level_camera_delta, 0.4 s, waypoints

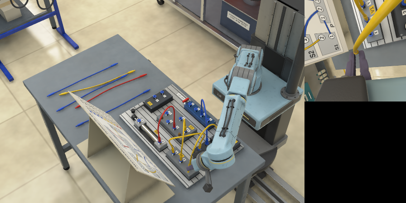R 76 1254 795, -49 83 28, 82 32 48, 8. Base. Camera 1398, -4 74 67, 100 5 0

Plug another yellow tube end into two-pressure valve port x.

R498513528526490490492 B500500500
